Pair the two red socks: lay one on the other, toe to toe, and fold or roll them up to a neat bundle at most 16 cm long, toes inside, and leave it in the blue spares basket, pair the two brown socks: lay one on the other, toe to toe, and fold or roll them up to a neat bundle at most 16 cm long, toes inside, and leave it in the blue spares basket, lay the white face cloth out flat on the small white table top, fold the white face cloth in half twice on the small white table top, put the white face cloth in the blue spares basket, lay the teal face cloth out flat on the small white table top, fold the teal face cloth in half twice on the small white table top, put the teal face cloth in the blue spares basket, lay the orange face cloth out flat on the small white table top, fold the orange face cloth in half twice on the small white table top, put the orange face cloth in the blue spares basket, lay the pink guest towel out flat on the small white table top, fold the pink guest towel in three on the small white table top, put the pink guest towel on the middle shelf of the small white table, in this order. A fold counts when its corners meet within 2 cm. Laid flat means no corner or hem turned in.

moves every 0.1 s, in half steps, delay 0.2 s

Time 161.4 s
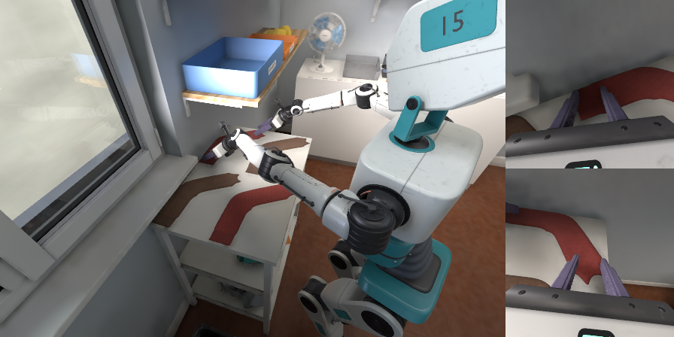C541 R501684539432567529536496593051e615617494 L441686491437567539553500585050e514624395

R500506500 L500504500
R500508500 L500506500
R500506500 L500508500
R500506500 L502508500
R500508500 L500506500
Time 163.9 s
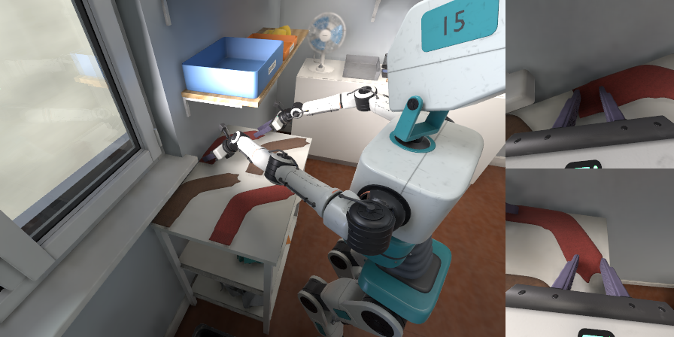C541 R501686540431566529536496593050e614620494 L441689491437567540553500585044e518629397

L500512498
hold
R502512500
hold
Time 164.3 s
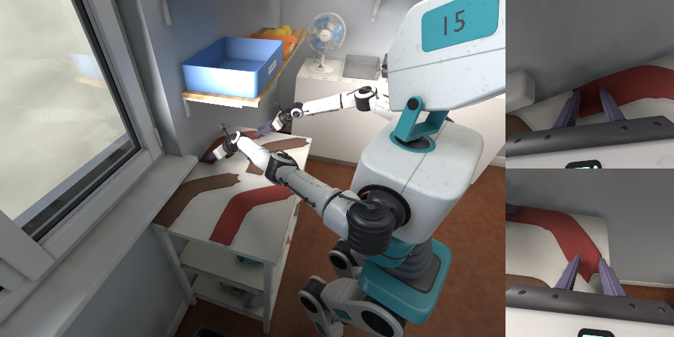C541 R501686540431566529536496593044e614620494 L441689491437567540553500585044e519629397

R502514500500500498495 L500512498500500500494
hold
R502514498498500496500 L500512496498500498500
hold
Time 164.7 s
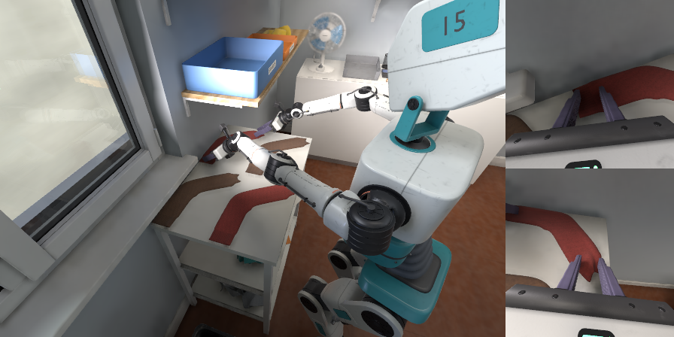C541 R501686540431566530536496593039e614620494 L441689491436566540553500585044e517628396

hold
L500510498
hold
hold
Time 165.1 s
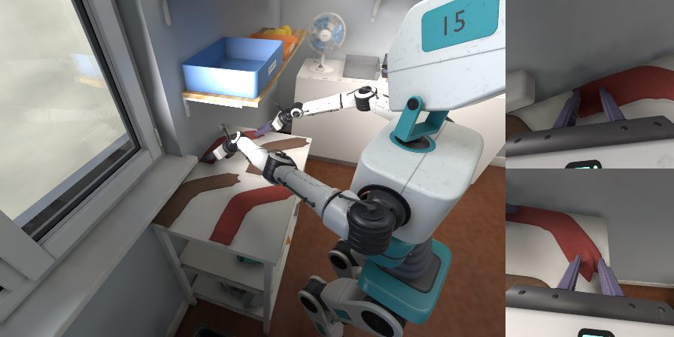C541 R501686540431566529536496593039e614620494 L441689491437566540553500585044e517628396

L500512498
hold
R502514498498500498494 L500512498498498498495
hold
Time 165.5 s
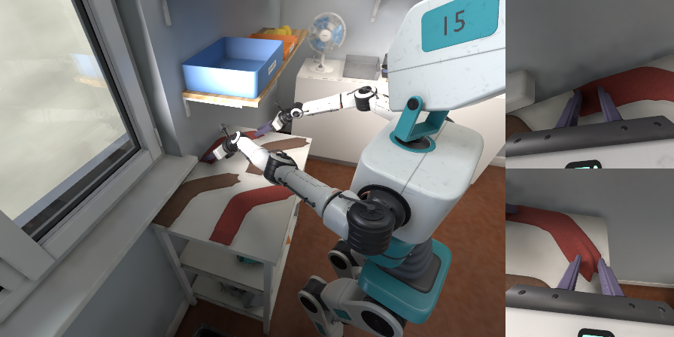C541 R501686540431566529536496593039e614620494 L441689491437566540553500585038e518628396

hold
hold
hold
hold
